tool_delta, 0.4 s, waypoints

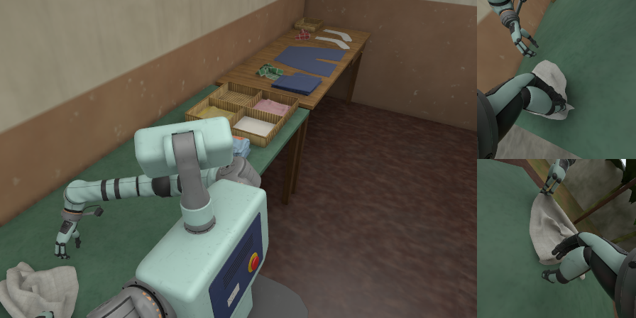R -540 949 738, 0 100 0, -42 0 -91, 35, tips 13 16 105, 18 63 105, 3 63 106. L -496 972 470, 0 100 1, 22 0 -98, 0, tips 12 -34 105, 18 -40 105, 3 -39 105. Base. Camera 1016, 1 60 80, 100 -2 0

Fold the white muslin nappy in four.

R502519509500500491499t500501500i500499500m500500500 L500500500500500500500t505470484i497519490m502510494 B500500500
